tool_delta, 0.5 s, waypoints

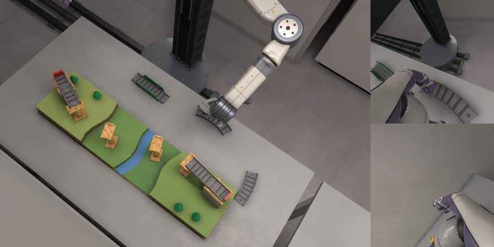R -280 860 849, 40 4 -92, -90 21 -39, 96, tips 15 -12 123, 21 106 124, 4 106 125, -13 107 122, -28 104 102. L 215 1202 570, 16 97 -16, 34 -21 -92, 62, tips 15 -8 124, 23 -85 125, 6 -85 125, -10 -40 66, -21 -39 60. Base. Camera 2033, 7 91 41, 100 -8 0

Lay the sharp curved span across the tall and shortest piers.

R500500500 L503493505502502611501t500500500i500499500m500499500r500500499l500500500 B500500500
